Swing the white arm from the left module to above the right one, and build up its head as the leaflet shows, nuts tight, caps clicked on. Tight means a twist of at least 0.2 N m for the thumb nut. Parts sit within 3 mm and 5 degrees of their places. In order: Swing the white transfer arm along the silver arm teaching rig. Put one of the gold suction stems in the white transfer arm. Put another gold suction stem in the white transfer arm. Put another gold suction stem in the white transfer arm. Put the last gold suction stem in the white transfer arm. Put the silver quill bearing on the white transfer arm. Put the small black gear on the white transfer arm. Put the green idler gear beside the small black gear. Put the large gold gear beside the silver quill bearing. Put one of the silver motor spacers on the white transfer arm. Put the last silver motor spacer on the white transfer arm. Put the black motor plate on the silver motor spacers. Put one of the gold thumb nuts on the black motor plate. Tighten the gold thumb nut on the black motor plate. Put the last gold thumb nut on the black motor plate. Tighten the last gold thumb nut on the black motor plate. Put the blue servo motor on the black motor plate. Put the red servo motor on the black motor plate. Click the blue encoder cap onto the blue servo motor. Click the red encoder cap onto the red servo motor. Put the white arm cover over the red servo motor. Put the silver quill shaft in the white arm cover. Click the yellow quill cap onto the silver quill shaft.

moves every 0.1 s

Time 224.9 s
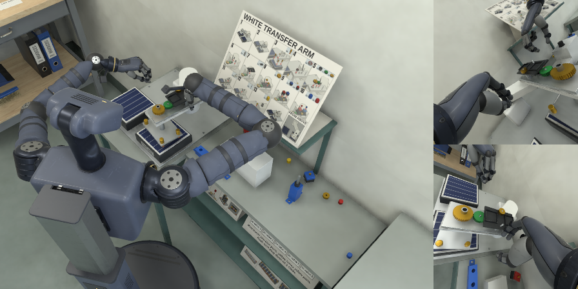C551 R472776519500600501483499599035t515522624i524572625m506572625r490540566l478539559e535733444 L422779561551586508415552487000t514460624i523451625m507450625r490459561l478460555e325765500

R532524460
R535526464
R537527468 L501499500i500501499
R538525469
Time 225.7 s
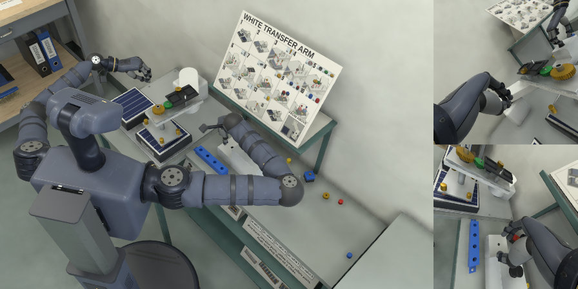C551 R505793490500600501485499599035t515522624i524572625m506572625r490540566l478539559e547742398 L423779561551585508416552487000t513460624i524451624m507450625r490459561l478460555e324765500

R543505467500504500500
R543504466499506500500e490501448
R543505465499509500500e487503450 Le500501500
R541506464500511500500e483504452
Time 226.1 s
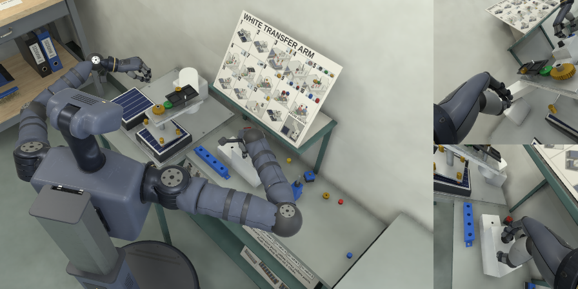C551 R523796474500600500496500600035t515522624i524572625m506572625r490540566l478539559e543742374 L423779561551585508416552487000t513460624i524451624m507450625r490459561l478460555e324765500

R540507463500514500500
R539509461499516500500
R538509460499518500500
R538508461500518500500e476501465
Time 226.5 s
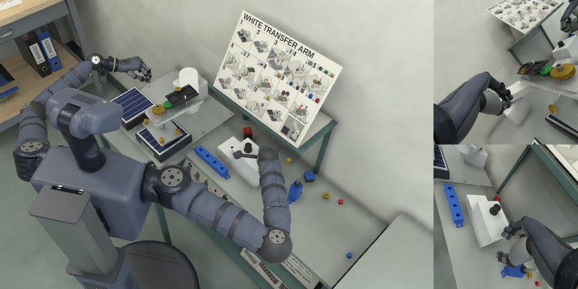C551 R540799457500600500520500598035t515522624i524572625m506572625r490540566l478539559e533742356 L423779561551585508416552487000t513460624i524451624m507450625r490459561l478460555e324765500

R538509461500518500500e476503467
R539509461500518499500e478502474
R540511463499518499500e482500480
R542513468499518500500e488500487
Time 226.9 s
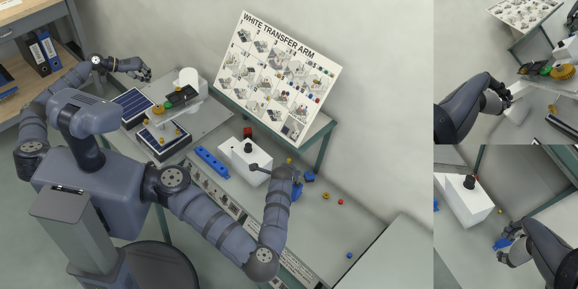C551 R557804441500600500545500589035t515522624i524572625m506572625r490540566l478539559e524743344 L423779561551585508416552487000t513460624i524451624m507450625r490459561l478460555e324765500

R545516477500518500500e497501498
R548520486500518500500e506505507 Lt500497499
R549524498500517499500
R548526508500517499500
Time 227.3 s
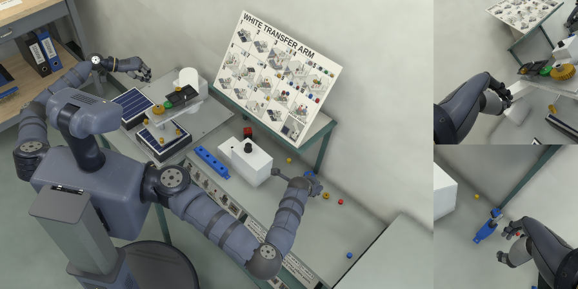C551 R577813436500600500567500574035t515522624i524572625m506572625r490540566l478539559e526744346 L423779561551585508416552487000t513460624i524451624m507450625r490459561l478460555e324765500

R546526515500516499500
R545526520500516499500
R544526522500516499500
R541526523500516499500
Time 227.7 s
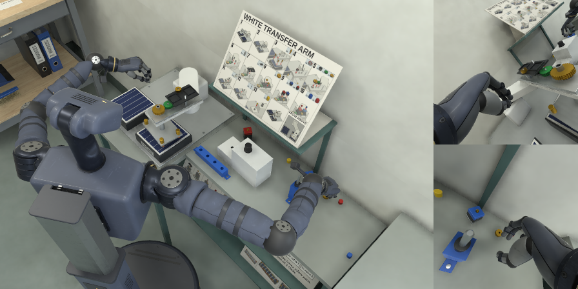C551 R597824443500600500583500556035t515522624i524572625m506572625r490540566l478539559e537745363 L423779561551585508415552487000t513460624i524451624m507450625r490459561l478460555e324765500

R532525521500513499500
R522521518500509499500
R510512511
hold
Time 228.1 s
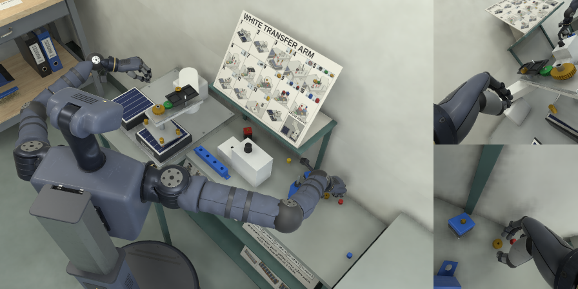C551 R605832449500600500588500547035t515522624i524572625m506572625r490540566l478539559e544744378 L423779561551586508415552487000t513460624i524451624m507450625r490459561l478460555e324765500

R500500500
hold
hold
hold
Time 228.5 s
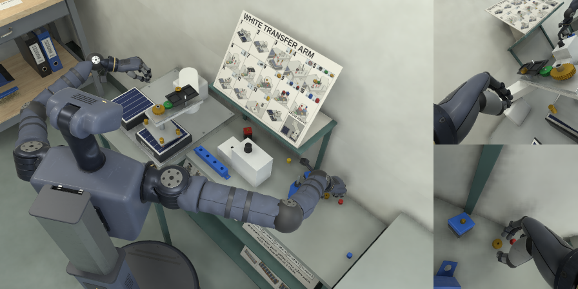C551 R605832449500600500588500547035t515522624i524572625m506572625r490540566l478539559e544744379 L423779561551585508415552487000t513460624i524451624m507450625r490459561l478460555e324765500

R499500501
R499505503
R498511505
R499513505
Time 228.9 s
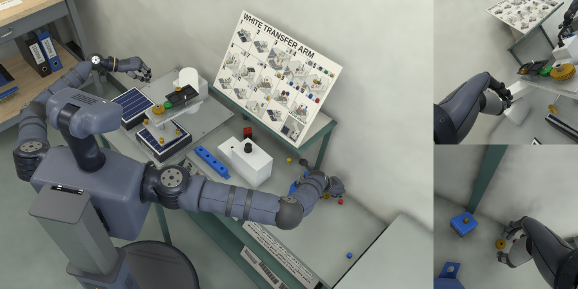C551 R604835451500600500588500547035t515522624i524572625m506572625r490540566l478539559e545744381 L423779561551585508415552487000t513460624i524451624m507450625r490459561l478460555e324765500

R500511503t500503500i500496500m500496500 Lt499497499
R499506501t500504500i500495500
Ri500495500m500495500
R500500500t500503500i500495500m500495500
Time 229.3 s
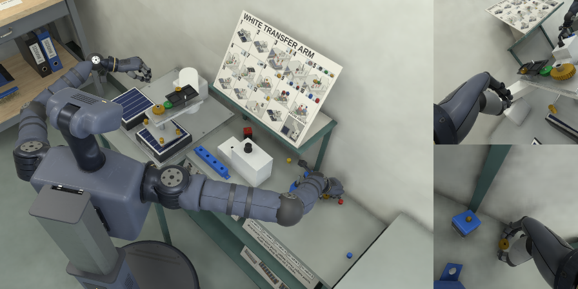C551 R604837451500600500588500547026t515525624i524566625m506567625r490540566l478539559e545744384 L423779561551585508415552487000t513460624i524451624m507450625r490459561l478460555e324765500

Rt500503500i500495500m500495500
Ri500495500m500495500
Rt499498500i500495500m501500500
Rt500502500i499499500m500499500
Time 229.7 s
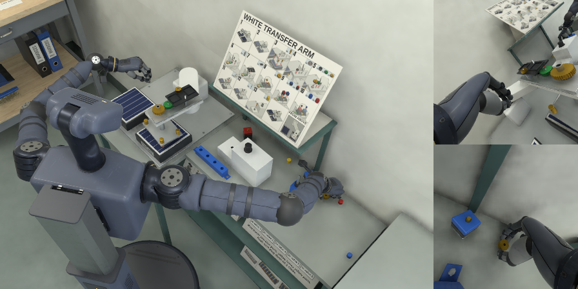C551 R604837451500600500588500547023t515525624i524562626m507564625r490540566l478539559e545744384 L423779561551585508415552487000t513460624i524451624m507450625r490459561l478460555e324765500

Rt501510498i499497499m500496498r500500498l501501499
Rt501514497i499496498m499494498r500500497l501501497
Rt501510497i500496498m500496498r500500497
R499497499t501510497i499495498m500495498r500500497l501500497
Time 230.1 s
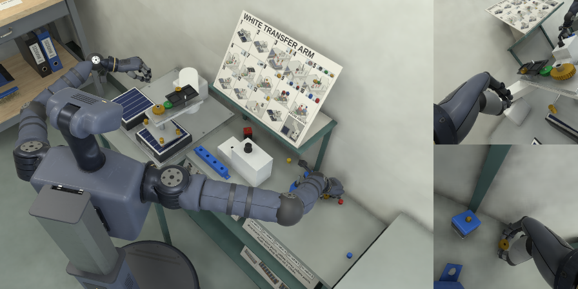C551 R604837451500600500588500547020t516528624i524562625m506563625r490540563l479539557e545744384 L423779561551585508415552487000t513460624i524451624m507450625r490459561l478460555e324765500

R495486496500498500500r500500497
R488475493500495500500r500500497l500500498
R474471486500491500500t500510498r500500497l500500498
R463473479500487500500t500511498m499494498l500500498
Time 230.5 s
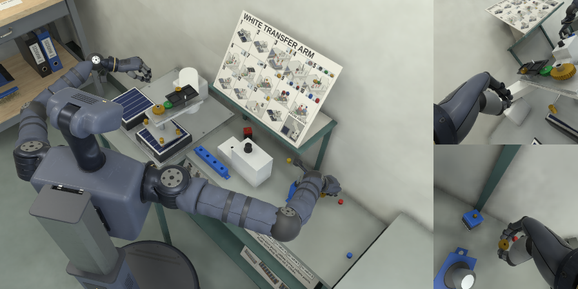C551 R596827447501600500583499555020t515528624i524562625m506563625r490540560l479539554e542744372 L423779561551585508415552487000t513460624i524451624m507450625r490459561l478460555e324765500

R458476476500484500500t501513497i499494498r500501497l500501498
R456478476500483501500t501515496i499493498m500493497
R454479479500483501500l500501499
R453479483500483501500t501516496i499491498m500491497r500501499l500501499
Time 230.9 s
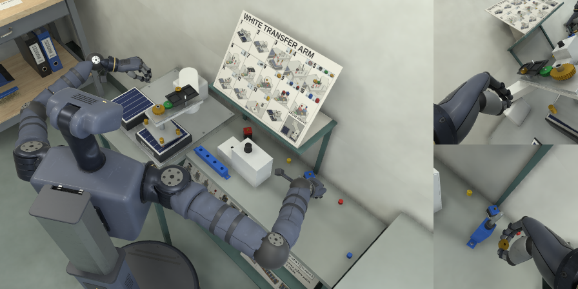C551 R577818438501600500568499574019t515528624i524562625m506563625r490541557l478541552e531742352 L423779561551585508415552487000t513460624i524451624m507450625r490459561l478460555e325765500

R452479490500483501500
R452479498500482501500
R453481510500481501500r499501499l500501499
R455483520500481501500e500497501 Lm499502499
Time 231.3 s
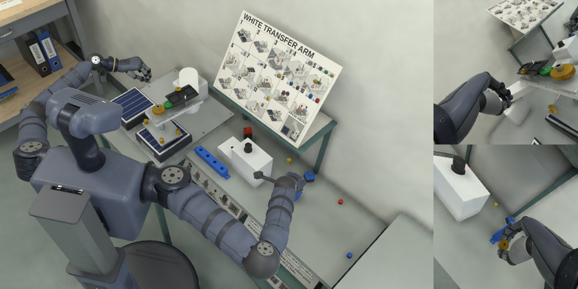C551 R557809439501600500546499589019t515528624i524561625m506562625r490542556l478542551e524737344 L423779561551585508416552487000t513460624i524451624m507450625r490459561l478460555e324765500

R459485530499482501500
R462486536500482501500
R464487539500482501500
R465487540500483501500 Lm500502499
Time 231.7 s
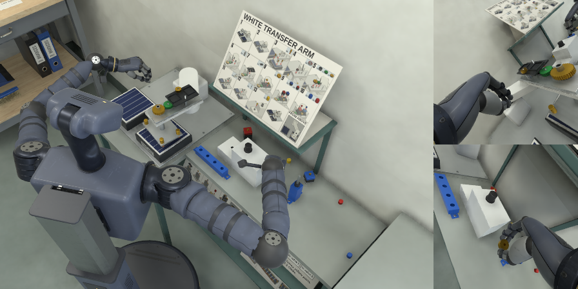C551 R542803454501600500521500598019t515528624i524561625m506562625r490542556l478542551e530737351 L423779561551585508415552487000t513460624i524451624m506450625r490459561l478460555e324765500

R465487540500483501500
R465487540500484500500e522508537
R464488539500485500500e521510540
R463489538500485500500
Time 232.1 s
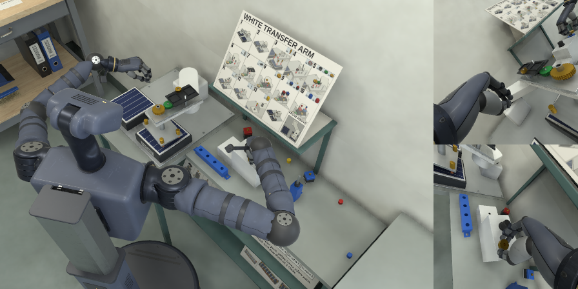C551 R526798472500600500497500600019t515528624i524561625m506562625r490542556l478542551e540740367 L423779561551586508415552487000t513460624i524451624m506450625r490459561l478460555e324765500

R461490535501487500500
R458491533501488500500
R456490531500489501500
R456490531500490501500
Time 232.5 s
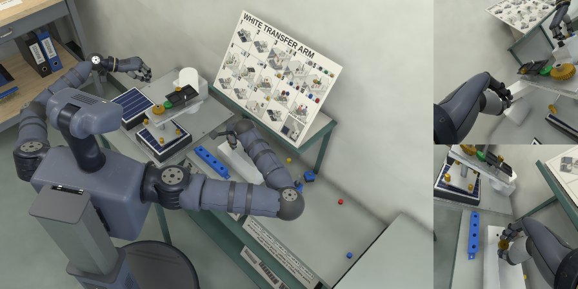C551 R508793486500600500479500598019t515528624i524561625m506562625r490542556l478542551e546742387 L423779561551586508415552487000t513460624i524451624m506450625r490459561l478460555e324765500

R457489530500491500500
R457488530501491500500
R457486530501491500500e498497554
R458484531500491500500
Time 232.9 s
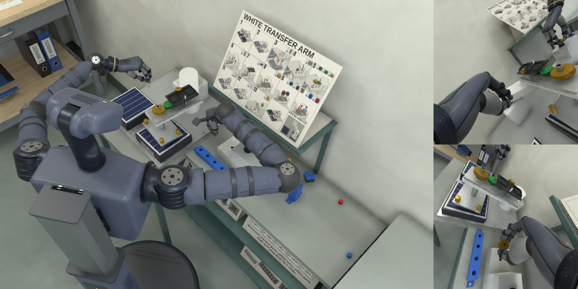C551 R490788500500600500466500594019t515528624i524561625m506562625r490542556l478542551e547742409 L423779561551586508415552487000t513460624i524451624m506450625r490459561l478460555e324765500

R461482533500492500500
R464481534500492500500
R467479537501492500500
R469478539501492500500
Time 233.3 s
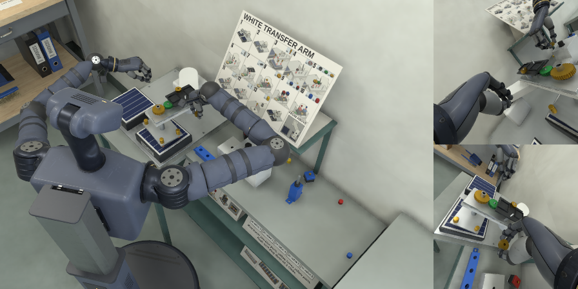C551 R475780515500600500455500589019t515528624i524561625m506562625r490542556l478542551e541740432 L423779561551586508415552487000t513460624i524451624m506450625r490459561l478460555e324765500

R472478541500491500500
R475478542501491500500e474488542
R478484540501492500500
R482490535501493500500
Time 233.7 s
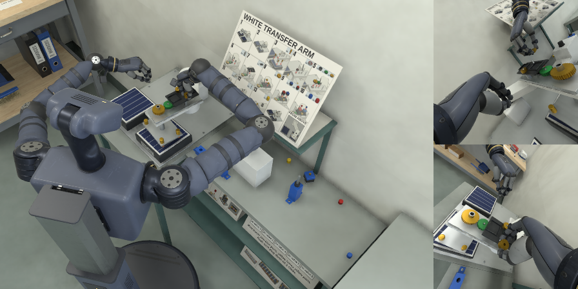C551 R465772533500600500444500583019t515528624i524561625m506562625r490542556l478542551e531736451 L423779561551585508415552487000t513460624i524451624m506450625r490459561l478460555e324765500

R489500522
R496506508500498501500
R500506501
R501502499501500500500
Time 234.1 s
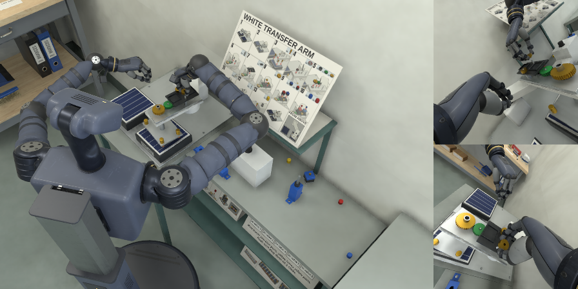C551 R463774537500600500441500581019t515528624i524561625m506562625r490542556l478542551e527737456 L423779561551585508415552487000t513460624i524451624m506450625r490459561l478460555e324765500

hold
hold
hold
hold
R500502500
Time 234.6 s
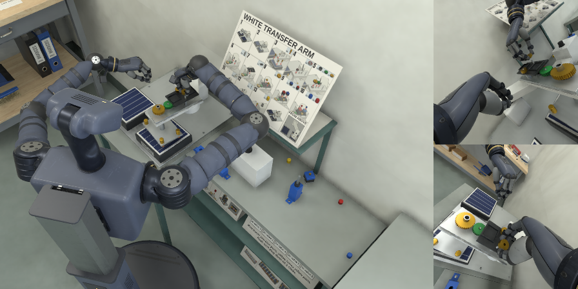C551 R463774537500600500442500581019t515528624i524561625m506562625r490542556l478542551e527737456 L423779561551585508416552487000t513460624i524451624m506450625r490459561l478460555e324765500

R500505500
R500506500
R501504500
R501503500
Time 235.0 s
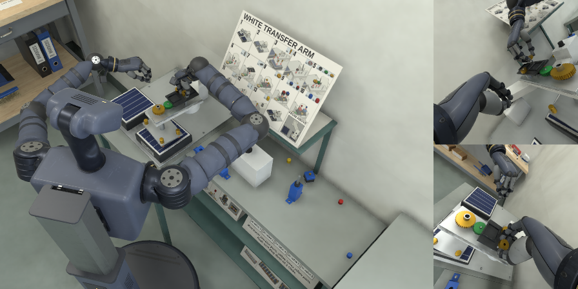C551 R463776537500600500442500581019t515528624i524561625m506562625r490542556l478542551e527738456 L423779561551585508416552487000t513460624i524451624m506450625r490459561l478460555e324765500

R500504500
R500504500t501517495m500493497r500501500
R499504499
hold
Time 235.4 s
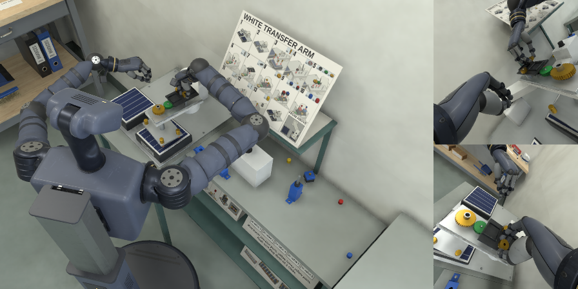C551 R463777537500600501442500581019t515528624i524561625m506563625r490543556l478542551e527739456 L423779561551585508415552487000t513460624i524451624m506450625r490459561l478460555e324765500

R500501500
hold
hold
R500501500
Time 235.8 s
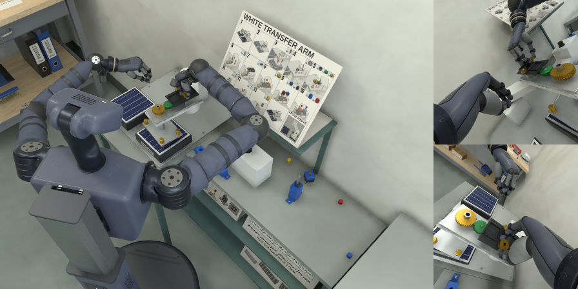C551 R463778537500600500442500581019t515528624i524561625m507563625r490543556l478542551e527739456 L423779561551585508415552487000t513460624i524451624m506450625r490459561l478460555e324765500

R500503499
R500505499
R500504500
R500502500
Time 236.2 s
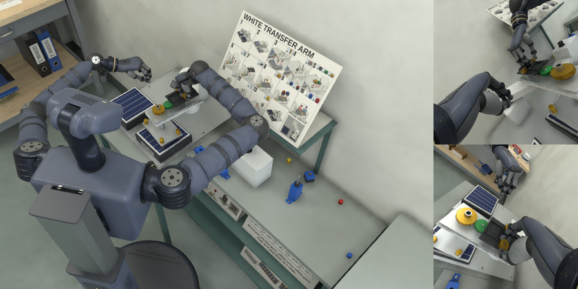C551 R463780537500600501442500581019t515528624i524561625m507563625r490543556l478542551e527740455 L423779561551585508415552487000t513460624i524451624m506450625r490459561l478460555e324765500

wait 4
R499501499
hold
hold
Rt501513496i499494498m500494498 L499506491500507499500
Rt500504499i500498499m500498499 L498512483500513498500
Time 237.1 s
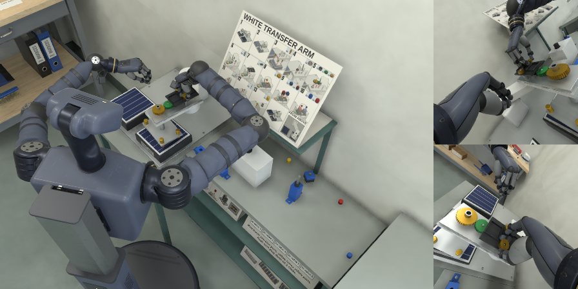C551 R463780537500600501442500581019t515528624i524561625m507563625r490543556l478542551e527740455 L422781558552585505415553493000t513460624i524451624m506450625r490459561l478460555e325766500

Rt500499500i500501500m500501500 L498516478500517497500
R499500500t500498500i500502500m500502500 L498516477500518496500
R500496500t500497500i500503500m500503500 L498516476499519496500
R500492500500498500500t501504500i499499500m500498500r500497510l501497509 L498516476499518496500
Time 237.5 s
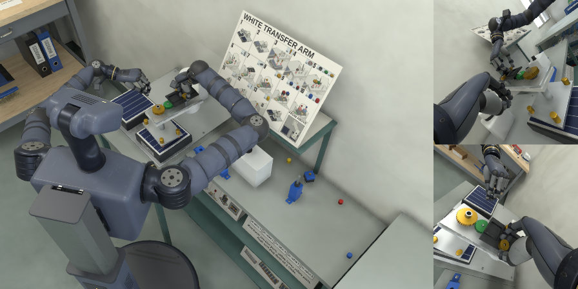C551 R463779537500600500441500581025t514525624i524564625m507566625r490543556l478542551e527740456 L421788548557582490419557515000t513460624i524451624m506450625r490459561l478460555e327773498

R501489500500489500500t501509499i499495499m500495499r500497508l501497508 L499516477499518496500e509507500
R501490499500479500500t501513497i499493498m499493498r500499503l501499503 L501516478499516497500
R501495500500474500500t501510498r500500497l501501498 L504513481499511499500
R501499500500473500500t500506498i500497499 L507510485499505500500
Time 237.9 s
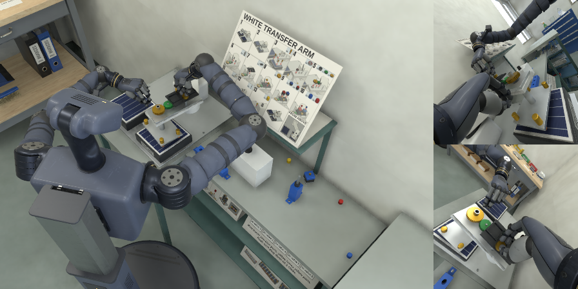C551 R464776537500600500420500560005t516537622i523557624m506559624r490540561l479540556e526741457 L422794539556580478426560529000t513460624i524451624m506450625r490459561l478460555e331776498

R501500500499472500500t499495502i501504501m500502501r500500504l500499504e489503512 L507506489
R500500500500474500500t500496501i500503501m501501501l500499504 L506504490
R499504500500484500500t500504499i500499500m500497499r500500501l500500501 L505502492
R500509499500498500500t500500501i500501500m500501500r500500501l500500501 L504501493
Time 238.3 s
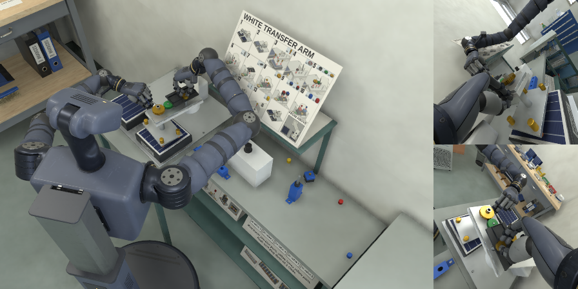C551 R463777537500600500406500534007t516536623i523558624m506558624r490540564l479539558e521743462 L424795535556580478426560529000t513460624i523453623m506450625r490459561l478460555e330778497

R501507499500519500500t500505499i500499500m500498500r500500499l500500499 L504500495i500499501
R501506499500537499500t501510497i499497499m500497499r500500497l500500497 Lt500496499
R501507499500545500500r500500497l501501497
R500506500500546501500t500494502i500502501m500503501r500500502l500500502
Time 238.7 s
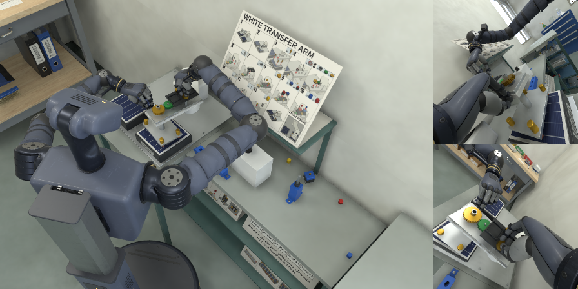C551 R464777537500600500435500576000t515542621i523559624m506556623r490540562l479540556e526740457 L425795534556580478426560529000t512461624i522456623m506450625r490459561l478460555e330778497

R500505500500546500500t500490503r500501503l500500503
R501505500500546500500t500487504i501503501m500505502r500500502l500500502
R501506499500547500500t501486504m500504502r500500501l501500501
R500506498500550500500t502486504i501500500m500504502
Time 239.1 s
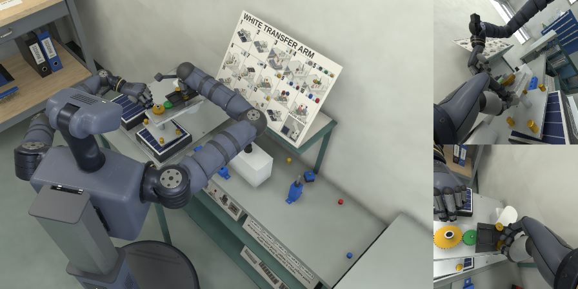C551 R464777537500600500497500600008t513538623i524562625m506560624r490540565l479539559e526735457 L425795535556580478426560529000t512461624i522456623m506450625r490459561l478460555e330778497

R500506498500554500500t503486504i500499500r500500501
R500507498500558500500t503486503m501503502e465492529
R500507498500559499500t504485503
R499507498500559499500t504484503e454489529
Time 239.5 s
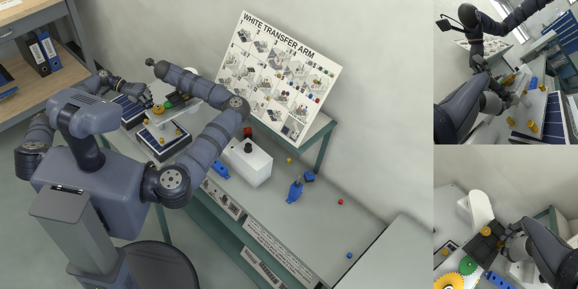C551 R464777537499600500573500569010t514536623i524561625m507562626r490540566l479539559e513731468 L425795534556580478426560529000t512461624i522456623m506450625r490459561l478460555e330778497

R498507499500559499500e448475525
R498507499500548499500t503484503m499499499e455472517
R498506500500526499500t503484503m499498499e475486508 Lt501496499
Rt504483503e490498504 L502501498
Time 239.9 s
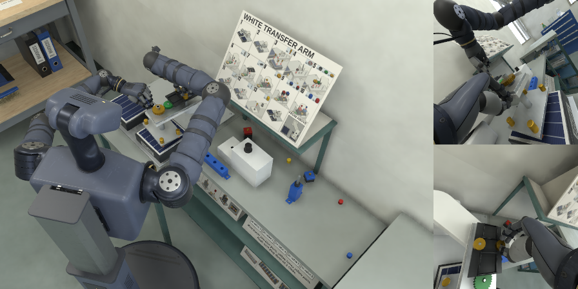C551 R464777537500600500598500520011t514535623i524560625m506562626r490540566l479539559e497722475 L425795534556580478426560529000t512461624i522456623m506450625r490459561l478460555e330778497

Rt504482504
Lt500496499i502495502
R497505501500489500500t503483503e504492496
R497501501500466500500t503482503e521483485
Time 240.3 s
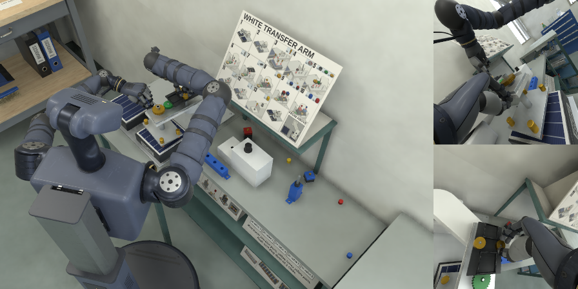C551 R464777537500600499595500532022t517524627i524561625m506562626r490540566l479539559e497720475 L425795535556580478426560529000t511461624i522456623m506450625r490459561l478460555e330778497

R498498500500448500500t502489501
R500496498500442501500t498509498
R501498498500442501500t497513498m500498499
R501499499501442501500t498511498m501497499
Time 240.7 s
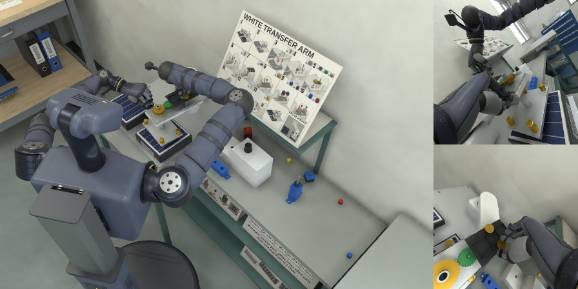C551 R463776537500600499538501592017t516529625i524561625m506562625r490540566l479539559e514719464 L425795535556580478426560529000t511461624i522456623m506450625r490459561l478460555e330778497

R500499499501444501500e536514473
R501499499501449500500m500499500
R501499499501454501500m500501500
R501500500500456501500
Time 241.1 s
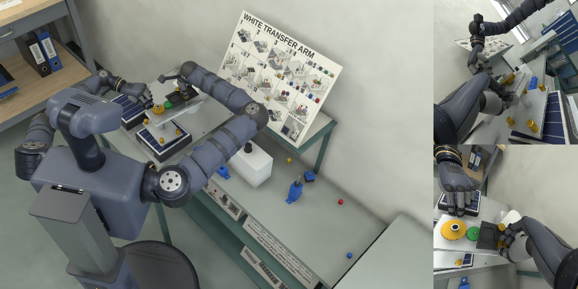C551 R463776537501600500466500594013t515532625i524561625m507561625r490540566l479539559e526726455 L425795535556580478426560529000t511461624i522456623m506450625r490459561l478460555e330778497

R501499500500458501500
R501500500500458501500
R501503500500455500500e491538515
R500507500500453500500e481549522 Le501501500
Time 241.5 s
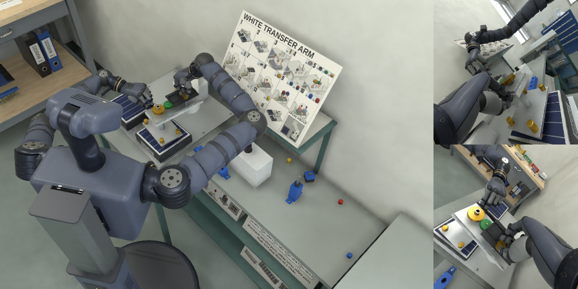C551 R464777537501600500416500555013t515533625i524560625m507561625r490540566l479539559e526737457 L425795535556580478426560529000t511461624i522456623m506450625r490459561l478460555e330778497

R501509499500476501500e488533513
R501506498500515500500m500501501
R501506498499540499500t499501500
R501506498499546500500
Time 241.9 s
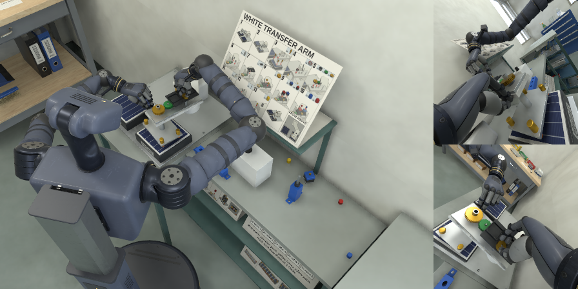C551 R463777537500600500431500572013t514533624i524560625m507560624r490540566l479539559e526743457 L425795534556580478426560529000t511461624i522456623m506450625r490459561l478460555e330778496

R502506499500545500500e508485491
R502506499500545499500m499501502e501481498
R502506498499546499500t502500500
R501507499499548500500
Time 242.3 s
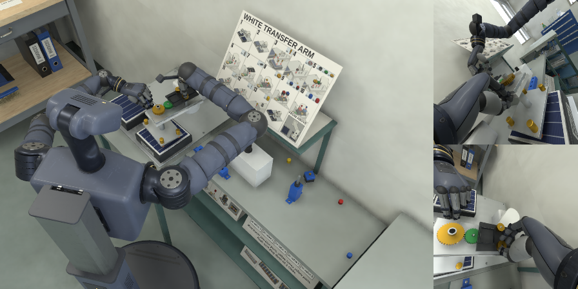C551 R463777537500600500490500599012t515533624i524560625m506561625r490540566l479539559e526736457 L425795534556580478426560529000t511461624i522456623m506450625r490459561l478460555e330779497

R502507499499553500500m500501502
R501507498499557499500
R501507498499559499500t500499500e462492530
R501507498500559499500e456490530
